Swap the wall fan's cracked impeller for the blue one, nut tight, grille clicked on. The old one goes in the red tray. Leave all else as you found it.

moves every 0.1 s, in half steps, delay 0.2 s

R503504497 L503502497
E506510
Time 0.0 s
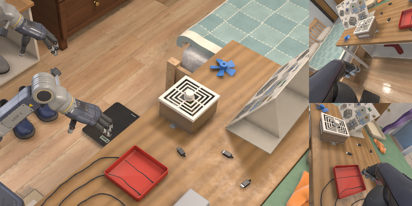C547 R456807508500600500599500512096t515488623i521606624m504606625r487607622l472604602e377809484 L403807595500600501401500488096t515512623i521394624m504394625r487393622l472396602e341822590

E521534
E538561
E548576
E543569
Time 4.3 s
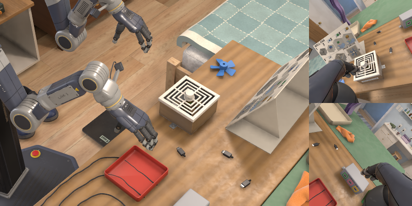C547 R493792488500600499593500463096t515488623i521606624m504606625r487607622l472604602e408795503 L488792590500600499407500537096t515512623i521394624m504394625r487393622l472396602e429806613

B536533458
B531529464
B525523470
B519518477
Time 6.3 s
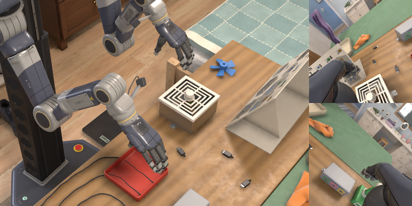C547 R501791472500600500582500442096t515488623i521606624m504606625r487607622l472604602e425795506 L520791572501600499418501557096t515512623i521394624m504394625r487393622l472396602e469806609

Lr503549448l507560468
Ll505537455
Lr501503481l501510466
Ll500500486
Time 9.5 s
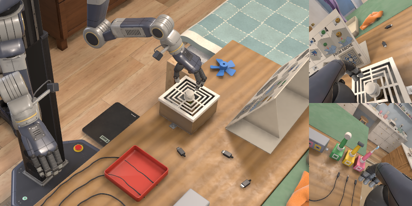C547 R433790463500600500562500421062t514508625i521585625m504586625r488586622l474583611e401806515 L537827581501600500408501540062t515492624i524415626m506414625r490460566l478461560e450810624

Rl500501499 L502514491t500494500i500504500m500505500
L508532485501500502500
L510538485t500495500i500504500m500505500
Rl499504499 L507534490t500496500i500505500m500505500
Rl498506499 L502530493t500491499i500505499m500504499l501500499
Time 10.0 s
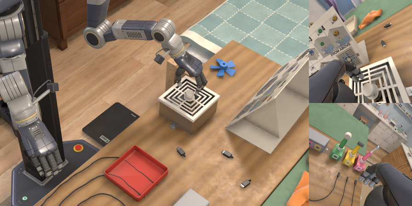C547 R433790463500600500561500421062t514508625i521585625m504586625r488586622l475580611e401806515 L538831579500600500408500540053t515487624i524419626m506419625r490460566l478461560e450810624

R497502497 L497528497t499500500i500502500m501501500l501500500
Rl499502499 L495518497t500490498i500506499m500506499r500500499l500500499
Rl500503499 Lt500502500i500500501m500500501r499500500l500500501
Rl499503499 Li500499500
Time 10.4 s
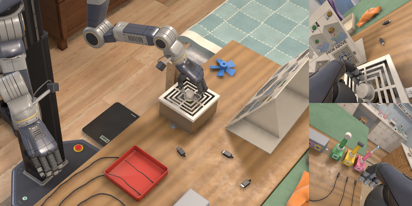C547 R433790463500600500562500421062t514508625i521585625m504586625r488586622l473585610e401806515 L539837579500600500408500540043t515481624i524423625m506423625r490460566l479461559e450810624

Lr500500501
Lt500499501i500504500m500503500
Lt500496501i500505500m500505500
Lt500495500i500505500m500505500
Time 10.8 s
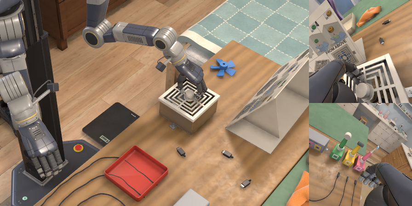C547 R433790463500600500561500421062t514508625i521585625m504586625r488586622l472588609e402806515 L539838578500600500408500540044t515482624i524424625m506424626r490460566l479461560e449810624

Lt500495500i500506500m500505500l500500499
L497502497500502500500t500495500i500505500m500505500
Lt500496500i500506500m500505500
Lt500501500i500506500m500505500
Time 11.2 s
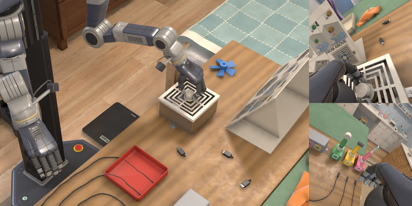C547 R433790463500600500562500421062t514508625i521585625m504586625r488586622l472588609e402806515 L539838578500600500408500540031t515476624i524431626m506430625r490460566l479461560e449810624

Lt500501500i500501500m500503500
Lt501489497i499505498m500504498r500500499
Lt502477494i498509497m500508496r500500497l501500498
Lt503468489i498514495m500513494
Li498515495r500500497l501500497
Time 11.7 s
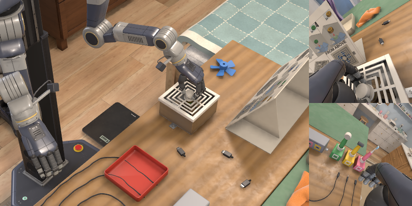C547 R433790463500600500562500421062t514508625i521585625m504586625r488586622l472588609e402806515 L540838578500600500409500540026t515475624i524435625m506434625r490460566l479461559e450810624

Lm499514494r500500497
Lr500500497l501500498
Lr500500497l500500498
L497498497
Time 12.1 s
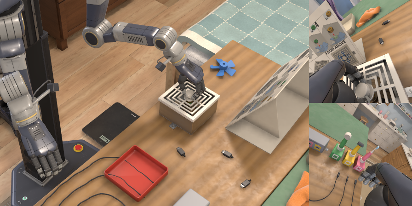C547 R433790463500600500562500421062t514508625i521585625m504586625r488586622l472588609e402806515 L539838578500600500409500540024t515473624i524435625m506435625r490460562l479461556e449810624

L498492499r500500497l500500498
L498486499500498500500
L497482497500498500500i498516495r500499498l500499498
L495488497
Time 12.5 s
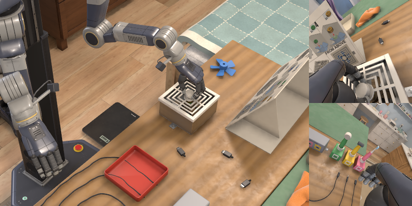C547 R433790463500600500562500421062t514508625i521585625m504586625r488586622l472588609e402806515 L540837578500600500409500540024t515473624i524435625m505435625r490460559l479461553e450810624

L495490497
L497494497r499499499l500499499
hold
hold
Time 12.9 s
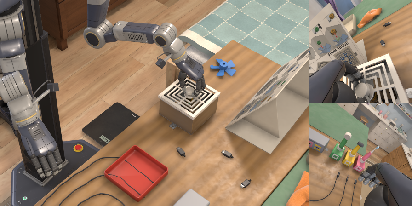C547 R433789463500600500561500421062t514508625i521585625m504586625r488586622l472588609e402806515 L539834579500600499408500540024t515473624i524435625m505435625r490459557l479460552e451810624

Lr500499499l500499499
L495500497
L480490483
L460478464
L443482448
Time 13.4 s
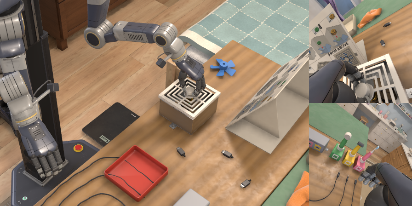C547 R433790463500600500562500421062t514508625i521585625m504586625r488586622l472588609e402806515 L539833578500600500408500540024t515473624i524435625m505435625r490458556l478458551e451810623

L433492441
L430498437
L429500435
L431500435
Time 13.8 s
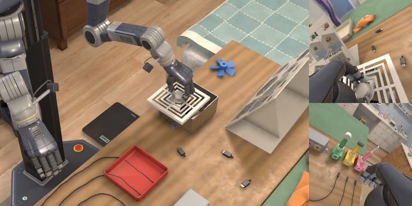C547 R433790463500600500562500421062t514508625i521585625m504586625r488586622l472588609e402806515 L527830567500600500408500540024t515473624i524435625m505435625r490458556l478458551e450810625

L431500437
L438514443
L447532453
L466550470
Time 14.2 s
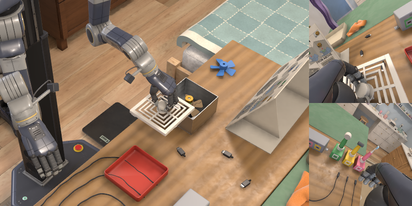C547 R433790463500600500561500421062t514508625i521585625m504586625r488586622l472588609e402806515 L512830554500600500408501540023t515473624i524435625m505435625r490458556l478458551e452810625

L483562486
L492568494
L495570497
L496564499
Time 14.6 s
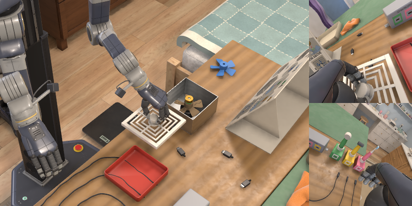C547 R433790463500600500562500421062t514508625i521585625m504586625r488586622l472588609e402806515 L507841549500600500408500540023t515473624i524435625m505435625r490458556l478458551e451810626

L496556499
L497544497
L497532497
L495520497
